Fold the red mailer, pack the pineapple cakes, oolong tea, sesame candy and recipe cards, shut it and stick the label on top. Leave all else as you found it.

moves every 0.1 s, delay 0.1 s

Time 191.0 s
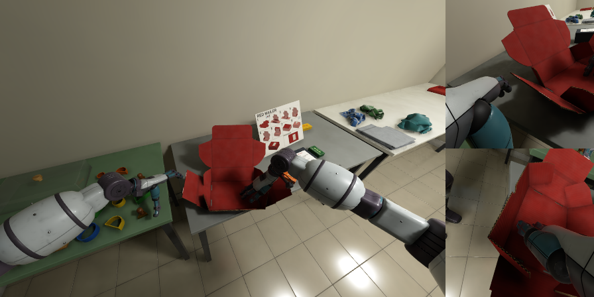C542 R557673354539592496409539512035t572628592i538677619m506690626e639607277 L437663348536593488467501405119t528545631i530339630m506336632e344601237 E500542

Lt495500499
L502502504499499498500
Rm502492508 L506505508499498496500
L509507510498498494500
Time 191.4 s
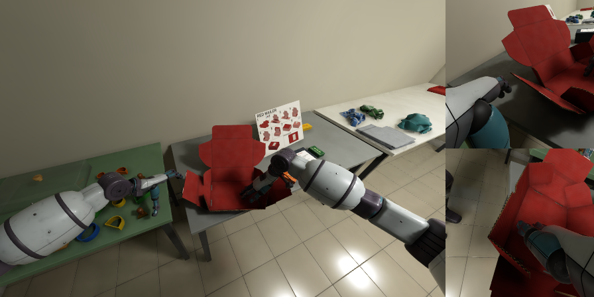C542 R558673354539592496409539512035t572628592i538677619m506690626e639607277 L437663348536592488468500405119t522545630i530340631m506339632e344602237 E500542

L510506510498498494500
L508505511498498494500
L508506511499497494500
L507506511499497494500
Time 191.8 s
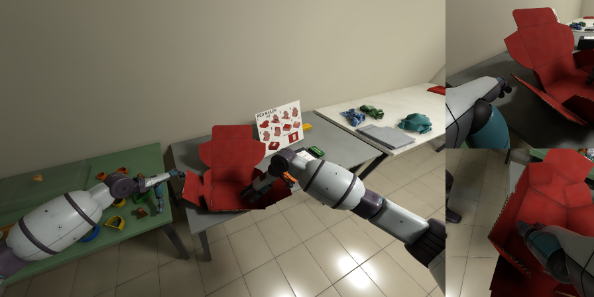C542 R557673354539592496409539511035t572628592i538677619m506689626e639607277 L442666353545588486471500404119t521545630i530340631m506339632e348608240 E500542

L508506511498497494500
L508506511498498493500
L509507511498498493500
L509506511499497494500
